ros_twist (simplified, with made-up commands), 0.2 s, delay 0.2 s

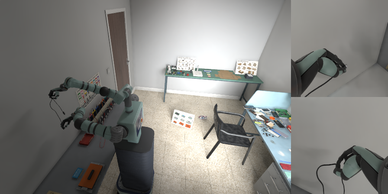R 597 153 1498, 18 63 -75, 98 -6 18, 0, tips 15 32 90, 17 42 91, 5 37 54. L 586 173 1200, -9 95 -31, -100 -9 0, 1, tips 13 -32 104, 18 -47 105, 3 -44 105. Base. Camera -345 930 2147, 18 -81 -55, -98 -21 -1

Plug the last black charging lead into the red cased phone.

right_twist: {linear: {x: 0.000, y: 0.000, z: 0.000}, angular: {x: 0.00, y: 0.00, z: 0.00}}
right_gripper: {position: 0.000}
right_thumb: {thumb_x: 0.000, thumb_y: 0.000, thumb_z: 0.000}
right_index: {index_x: 0.000, index_y: 0.000, index_z: 0.000}
right_middle: {middle_x: 0.000, middle_y: 0.000, middle_z: 0.000}
left_twist: {linear: {x: 0.000, y: 0.000, z: 0.000}, angular: {x: 0.00, y: 0.00, z: 0.00}}
left_gripper: {position: 0.000}
left_thumb: {thumb_x: 0.000, thumb_y: 0.000, thumb_z: 0.000}
left_index: {index_x: 0.000, index_y: 0.000, index_z: 0.000}
left_middle: {middle_x: 0.000, middle_y: 0.000, middle_z: 0.000}
cmd_vel: {linear: {x: -0.013, y: -0.288}, angular: {z: 0.01}}
